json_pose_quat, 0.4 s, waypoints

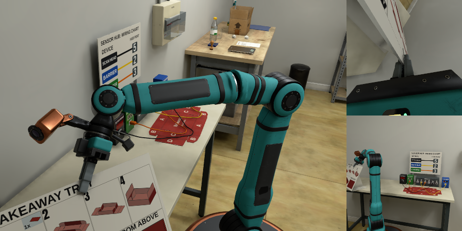R 660 -82 248, 57 41 -71, 0 87 50, 3. Base. Camera 893 516 767, -58 -68 -45, -77 63 5
{"arm": {"position": [0.660, -0.082, 0.248], "rotation": [0.289, 0.075, 0.922, 0.247], "gripper": 0.003}, "base": [0.000, 0.000, 0.000]}

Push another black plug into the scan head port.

{"arm": {"position": [0.656, -0.089, 0.262], "rotation": [0.286, 0.067, 0.923, 0.250], "gripper": 0.000}}
